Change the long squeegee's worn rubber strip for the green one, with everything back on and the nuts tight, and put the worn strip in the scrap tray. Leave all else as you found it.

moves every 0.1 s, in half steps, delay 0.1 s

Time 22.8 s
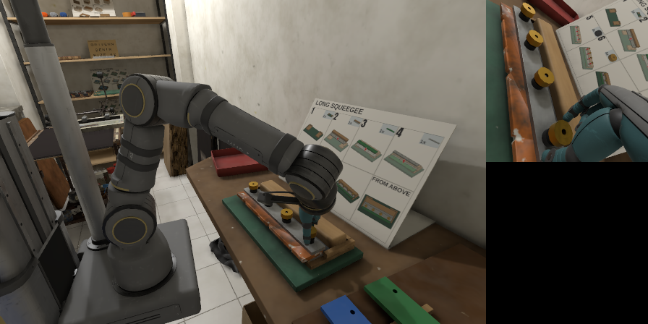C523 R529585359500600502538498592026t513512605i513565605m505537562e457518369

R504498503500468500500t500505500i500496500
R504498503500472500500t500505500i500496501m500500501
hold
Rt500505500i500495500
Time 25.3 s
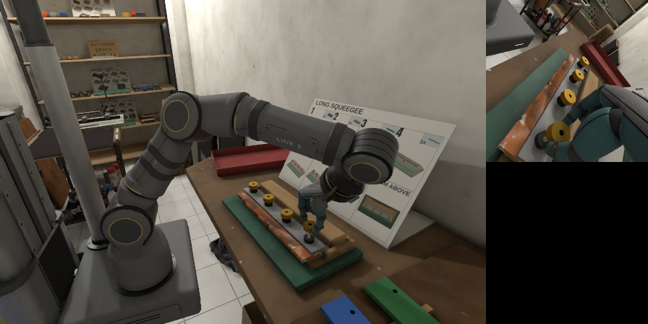C523 R529581357499600501462499593012t513521604i513556605m506537553e473526370

R451528441
R450546436e493496491
R455556441500500502500
R472562463
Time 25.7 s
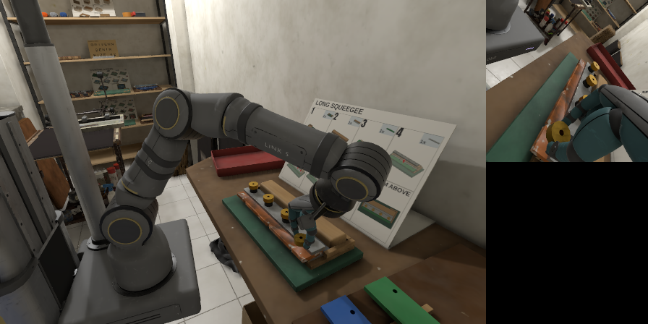C523 R522585349499600501462499593012t513521604i513556605m506537553e471525368

R487560481
R497548493
R500534500
hold
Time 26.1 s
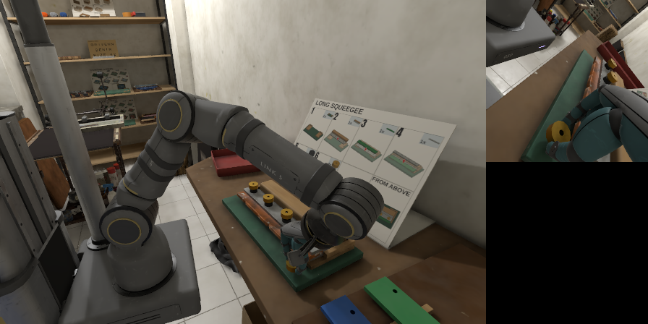C523 R519595344498600501462498593012t513521604i513556605m506537553e473526367

hold
hold
R500500500500502500500t499507499i501493499m500501500
R500500498500504500500t500502500i501498500m500501500
Rt500499500i500501500m500499500
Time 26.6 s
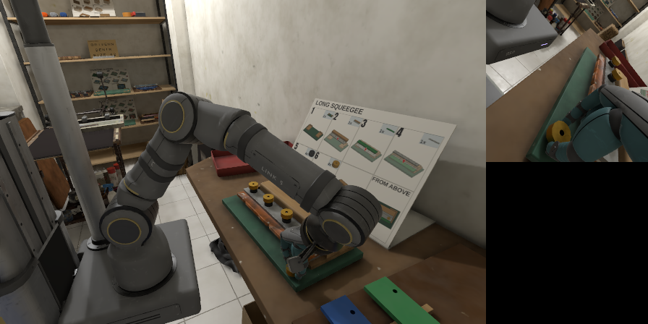C523 R518597344498600501462498593013t513521604i513556605m506537553e473527367

Ri500501500m500499500
R500500500500502500500t501498500i500502500
R500498500t500497500i500502500
R500480500t500494500i500506500m500500501
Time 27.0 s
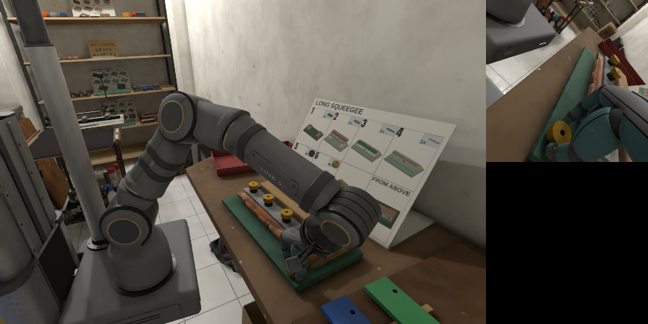C523 R518597344498600501464498593015t512520605i513558606m506537553e473526367

R502460502500502500500t500495500m500500505
R513440517500510500500t500497500
R526432535502520500500m500500505
R544440561502534500500m500500505
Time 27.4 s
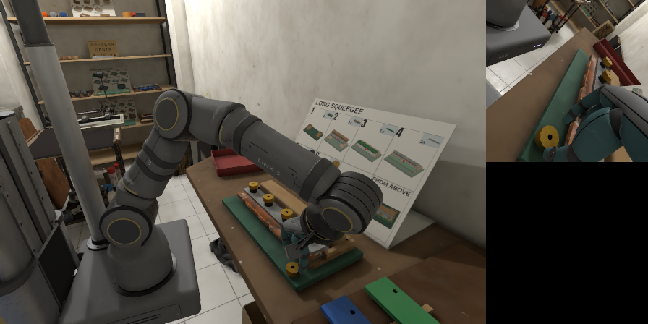C523 R519592345499600501466499594022t512515605i513563606m506536557e471525367

R556458577504542501500
R551486570504538501500
R538508549504528501500
R522516524m500500501
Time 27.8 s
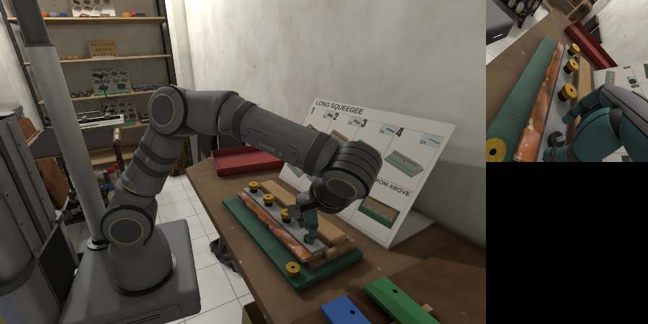C523 R527584357498600503487497599023t512515605i513564606m506536562e469523369

R510512510
hold
hold
hold
